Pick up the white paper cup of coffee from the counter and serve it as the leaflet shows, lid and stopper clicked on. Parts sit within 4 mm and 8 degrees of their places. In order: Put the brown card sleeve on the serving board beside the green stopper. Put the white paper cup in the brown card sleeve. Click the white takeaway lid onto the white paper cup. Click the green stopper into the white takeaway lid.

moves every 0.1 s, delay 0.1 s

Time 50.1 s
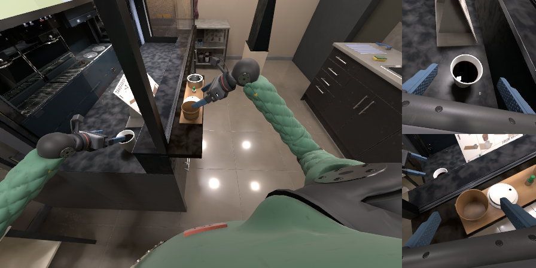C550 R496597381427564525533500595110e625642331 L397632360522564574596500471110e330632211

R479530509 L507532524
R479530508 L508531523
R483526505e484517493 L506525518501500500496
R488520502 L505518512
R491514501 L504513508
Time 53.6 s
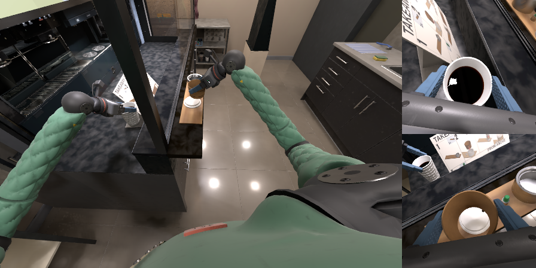C550 R492599410428564527535500594089e615641340 L411616394536564568589500453079e340634254

R514495540501502500500 L527457527501515500500
R511496533500502500500 L530458527501516500500
R507497522 L530460527501515500500
R504497512 L529459526501515500500
R502497504501501500500 L526463523500514500500
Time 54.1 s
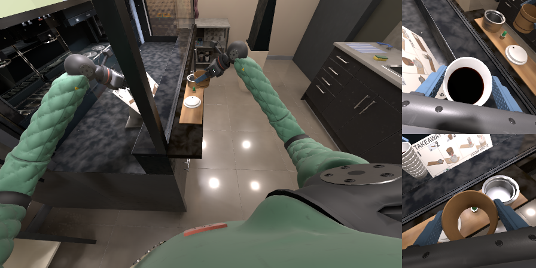C550 R499598430428564528537501593089e614637345 L425595410553564556573500432079e346622281

L520471517500511500500
L514478512501507500500
L507487506501504500500
L502492501
hold
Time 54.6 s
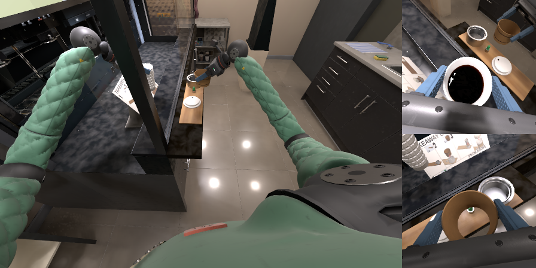C550 R499598431429563530538500592089e613636344 L435582419562564546559500420079e353613297

hold
hold
hold
hold
R499498498
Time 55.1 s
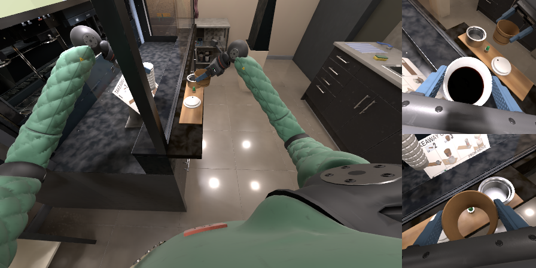C550 R499598431429563529538500592089e613636345 L436582419562564546559500419079e353613298

R498497497 L498498498
hold
hold
L499497498
hold
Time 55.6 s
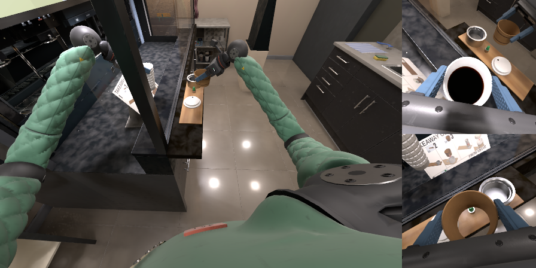C550 R499598431429563529538500592089e613636345 L435582419562564546559500419079e353613297

R499498500
R495498507
R491498516
R485498527e473496519
R482498536e466494523
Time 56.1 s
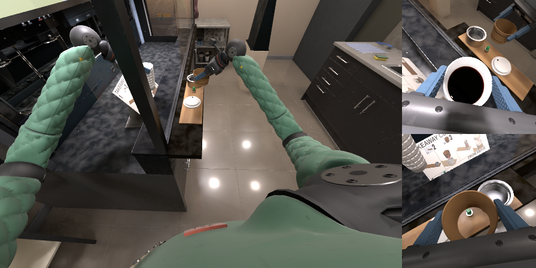C550 R497598435429563529538500592089e611636347 L435582419562564546559501419079e353613298

R480498539e465491525
R482498538e467490523
R488503526e475495515
R493507514
R497510504
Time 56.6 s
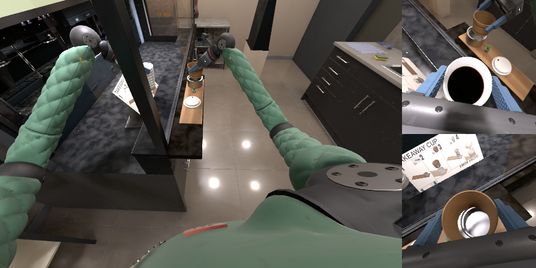C550 R489599453429564529538500593089e598632357 L436582419562564546559500419079e353613297

R499509500
R499509499
R499507499
R499504498
hold
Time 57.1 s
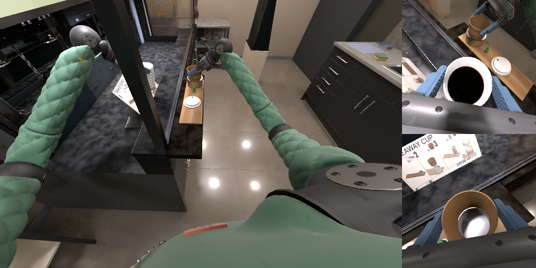C550 R488604455429563529538500592089e597634356 L435582419562564546559501419079e353613297

hold
hold
R500498498500500499517
hold
R500498499500500500500
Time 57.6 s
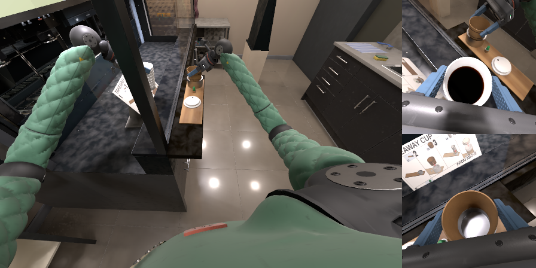C550 R488605455429564529538500592089e597634355 L435582419562564546559500419079e353613297

hold
hold
hold
R502494497 L503497501
R507487495 L511495505500501499500
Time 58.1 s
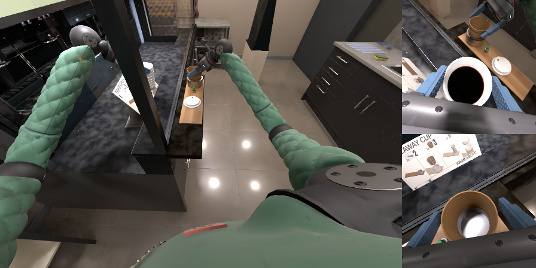C550 R488605455429564529538500592106e597634355 L435582419562564546559500419079e353613297

R515478491500500500504 L521493511
R521471487e508492502 L530492517500502500500
R520473478500497500500e509494500 L537491522
R514482468500492499500e511497498 L541490524500502500500
R505495459500487498500e509501495 L541489524501502500500
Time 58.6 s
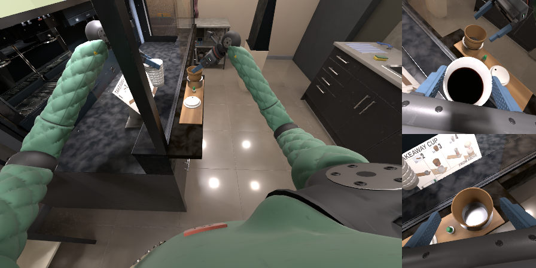C550 R496595449428564528537500593110e604631355 L448580427563564544557500418079e362610307

R499503453500484498500e508505492 L541490525501502500500
R495509449500483498500e506507490 L541489526501502500500
R494513448499482498500e505509490 L541490525500502500500
R495512450499483498500e504508491 L542488525500502500500
R496511454499485498500e503507493 L541489525500502500500
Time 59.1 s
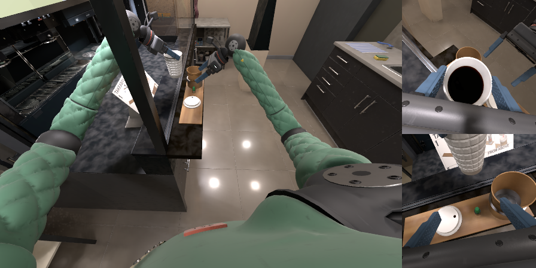C550 R496597426426566508510499599110e610633349 L470575441565564541554500416079e379602323

R496508462500487498500e501505495 L539490523501502500500
R497506472500490499500e498504497 L535491521501502500500
R497502483499494499500 L527491516
L518493510500501499500
L509495505
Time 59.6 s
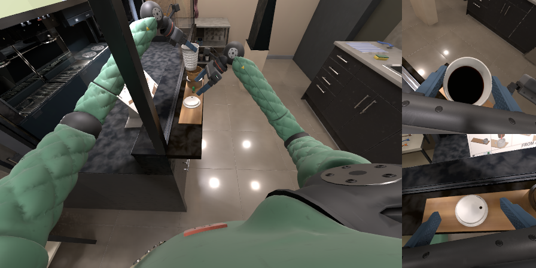C550 R494602409427568493491500600110e612635345 L490572453566564539550501414079e396594334

hold
hold
R500498498 L499497498
hold
hold
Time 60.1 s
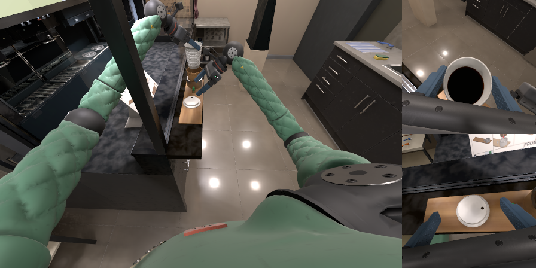C550 R494602409428569493490500600110e612635345 L493571455567564538550500413079e398592335

R496506498 L499507498
R492515498501500500494 L498518498
R488526497 L498530498e508520496
R486531497 L498534498
R487531497 L500535498
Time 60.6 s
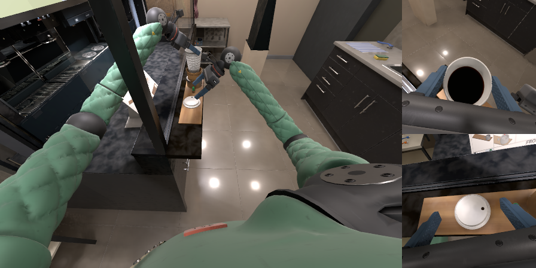C550 R491608409428569493490500599103e612638343 L492578455567564539550500413079e398597334

R489526498 L499529498
R491518497e490511495 L500521497
R493513497 L499515497
L499510498
R499501499 L499507499
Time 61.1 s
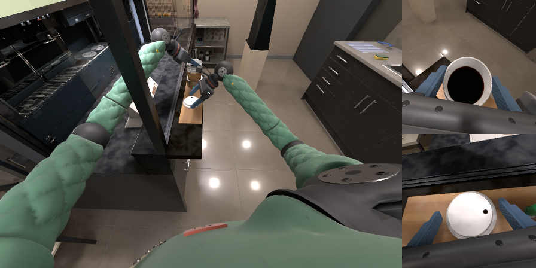C550 R486621408428569493490500599104e609644339 L493593454567564538550500413079e398605330

L500502498
hold
L499497498
hold
hold
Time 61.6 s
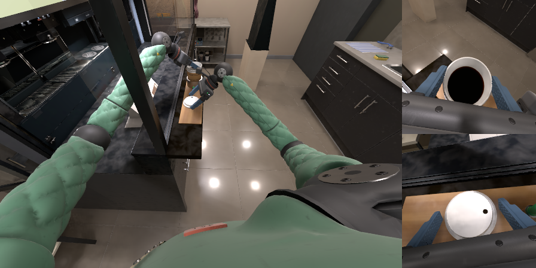C550 R486622408428569493490500600104e609644339 L493597455567564538550500413079e398607330

hold
hold
L500496498
hold
hold
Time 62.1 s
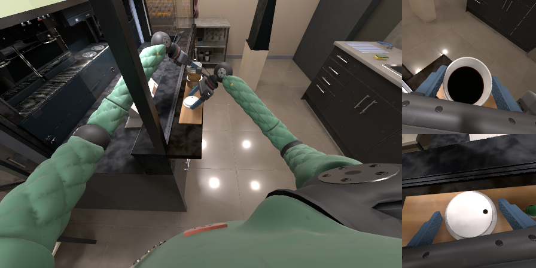C550 R486622408428569493490500600104e609644339 L493596455567564538550500413079e398607330

hold
R499498498500500500483 L499498498500500500531
hold
hold
hold
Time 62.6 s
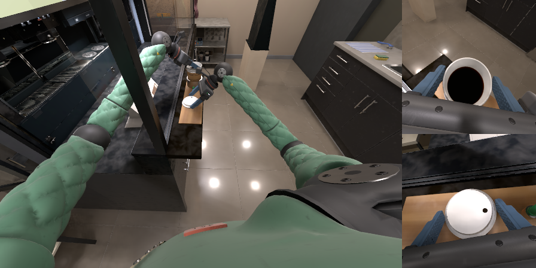C550 R486622408428569493490500599093e609644339 L493596455567564538550500413096e398606330

hold
R500498499500500500492
R499492499 L496494496
R499480499 L489486492
R497470501500504500500 L480476487
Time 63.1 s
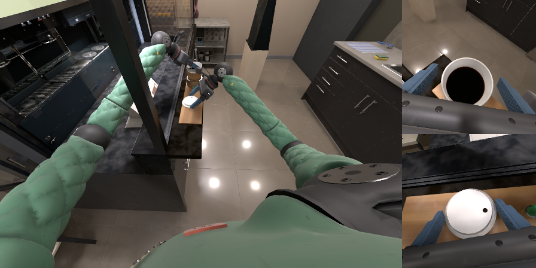C550 R486621408427568493490500600093e609644339 L492596454567564538550500413110e398606330

R494465506500509500500 L471468483
R492464510500514500500e485493515 L464464481500501500500e482491496
R491466513500518500500e483495514 L459465481500505500500
R490469514500520500500 L459470483500508500500
R490469515501520500500 L459473485500508500500
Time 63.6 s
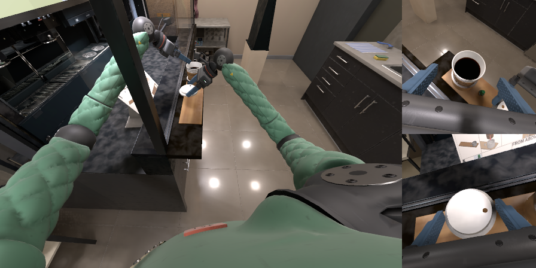C550 R483605413428569506509500600093e605639347 L477581447568564537548500412110e386603327

R490469515501520500500 L465477488500507500500
R490468515501520500500 L474483490500506500500
R492471513500519500500 L486490493
R496473512500520500500e477493515
R499480510500520500500
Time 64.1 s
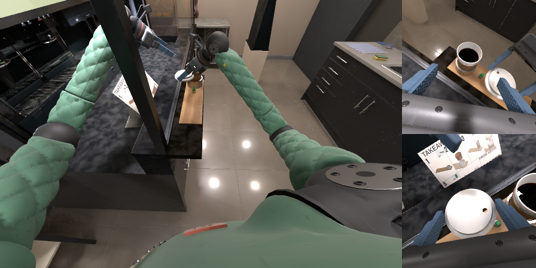C550 R479590421435569532544500590093e597633356 L461571442571564529538501407110e378597324

R503489506501520500500 L500498498
R506496503501520500500
R508499501500520500500
R509500502500520500500
R509499502500519500500
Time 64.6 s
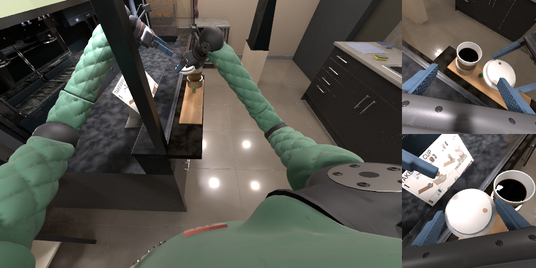C550 R481585425450568554574501568093e592633358 L461571442571564529538500407110e378597324

R510499501500520500500e504489507
R510499501500520499500e516475513
R511499501500520499500e519468515
R510499500500519500500e516468515
R509500500500518500500e512470514
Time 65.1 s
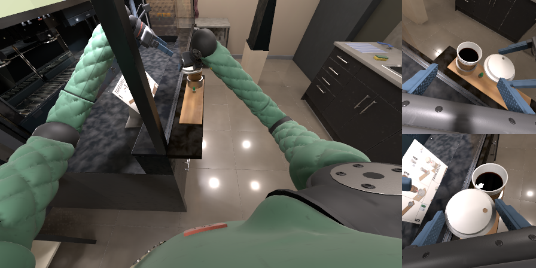C550 R487586427473568568593500537093e597624362 L461571442571564529538500407110e378597324

R508500500500516500500e506475512
R506499500500513500500e503479510
R504499498500508500500e503486506
R502498498500504500500e500492504
Re498498502
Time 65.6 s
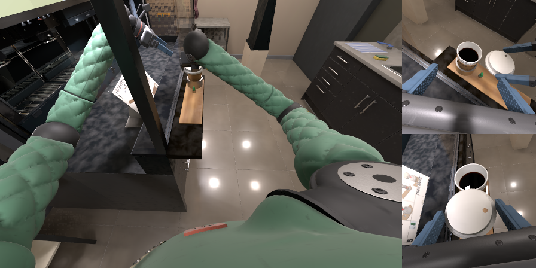C550 R490586428491568573599500512093e602611368 L461571442571564529538500407110e378597324

hold
hold
hold
hold
hold
